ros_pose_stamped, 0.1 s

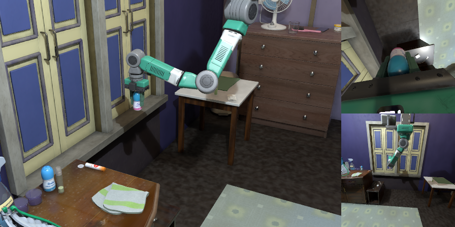R 255 -405 765, 0 0 -100, 0 100 0, 40. Base. Camera 1679 508 1470, -81 -42 -41, -46 89 0
pose: {position: {x: 0.2546, y: -0.4045, z: 0.7653}, orientation: {x: -0.002, y: -1.000, z: -0.001, w: 0.001}}
gripper: {position: 0.0405}
base: {forward: 0.0000, left: 0.0000, turn_left: 0.000}

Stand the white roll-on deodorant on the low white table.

pose: {position: {x: 0.2544, y: -0.4048, z: 0.7657}, orientation: {x: -0.002, y: -1.000, z: -0.001, w: 0.001}}
gripper: {position: 0.0337}
base: {forward: -0.0648, left: -0.0007, turn_left: 0.000}
